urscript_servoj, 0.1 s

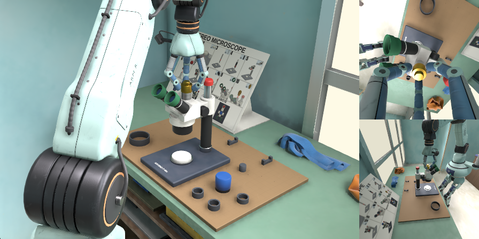R joints -18 31 71 -2 71 46, 549 174 270, 0 1 -100, 89 -46 -1, 36, tips 0 -25 145, 23 12 146, -23 12 146. Torso joints 280. Base. Camera -373 -405 701, 75 49 -44, 55 -84 1
servoj([-0.3067, 0.5363, 1.2368, -0.0321, 1.2436, 0.7970])
rq_move(191)
set_thumb([0.000, -0.025, 0.145])
set_index([0.023, 0.012, 0.146])
set_middle([-0.023, 0.012, 0.146])
set_torso([0.280])
set_base([0.000, 0.000, 0.0000])

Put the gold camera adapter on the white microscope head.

servoj([-0.3079, 0.5260, 1.2028, -0.0318, 1.2883, 0.7967])
rq_move(173)
set_thumb([0.000, -0.031, 0.146])
set_index([0.027, 0.015, 0.146])
set_middle([-0.027, 0.015, 0.147])
set_base([0.000, 0.000, -0.0002])
